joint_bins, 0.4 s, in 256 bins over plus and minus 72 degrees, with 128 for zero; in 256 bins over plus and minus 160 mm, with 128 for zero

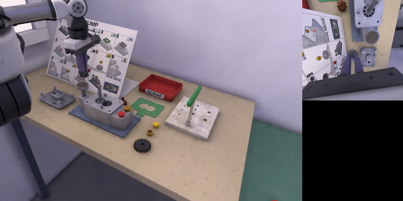R joints -83 90 84 111 88 96 53, 652 211 141, 0 0 -100, -99 -15 0, 11. Torso joints 664. Base. Camera 124 -335 517, 74 34 -58, 46 -88 7

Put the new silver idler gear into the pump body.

139 127 128 138 127 128 114 0 130 128 128 128
